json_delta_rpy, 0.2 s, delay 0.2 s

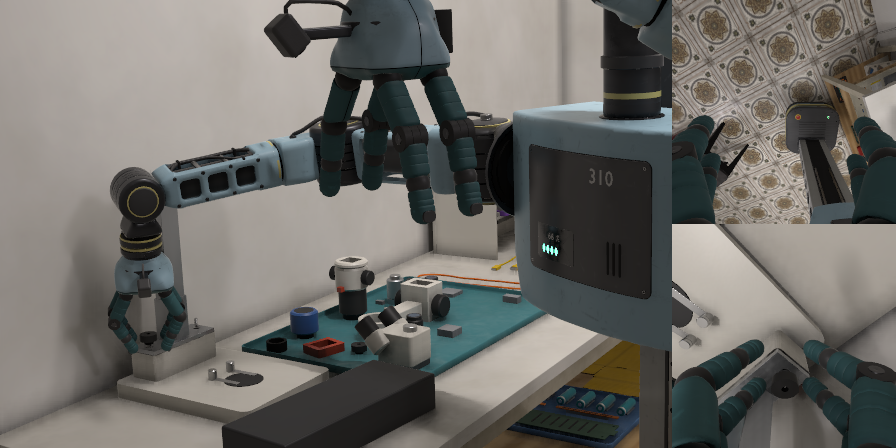R 430 -597 89, -4 -14 -99, 96 -30 1, 32, tips 19 -24 132, 19 24 131, -19 25 131, -19 -24 131. L 494 237 430, 0 0 -100, 0 -100 0, 112, tips 19 66 131, 19 -66 131, -19 -66 131, -19 66 131. Base. Camera 887 901 567, -45 -87 -20, -88 47 -5

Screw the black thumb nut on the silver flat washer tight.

{}
